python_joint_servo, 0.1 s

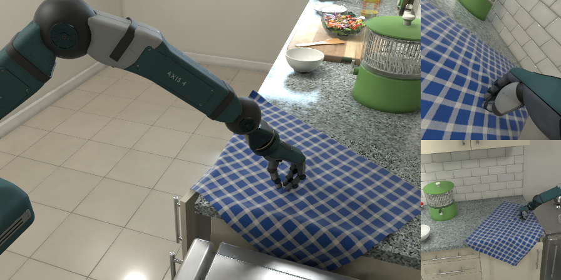R joints 59 43 86 13 0, 421 -570 934, 1 -1 -100, 51 -86 1, 3, tips 15 38 124, 21 56 125, 4 56 125. Torso joints 631. Camera -310 -640 1523, 79 27 -55, 33 -94 1
arm.servo_j([1.029, 0.757, 1.495, 0.234, 0.001])
arm.gripper.move(0.003)
arm.move_thumb(0.015, 0.038, 0.124)
arm.move_index(0.021, 0.056, 0.125)
arm.move_middle(0.004, 0.056, 0.125)
torso.move(0.631)

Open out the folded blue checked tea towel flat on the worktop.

arm.servo_j([1.028, 0.768, 1.497, 0.222, 0.002])
arm.move_thumb(0.016, 0.038, 0.124)
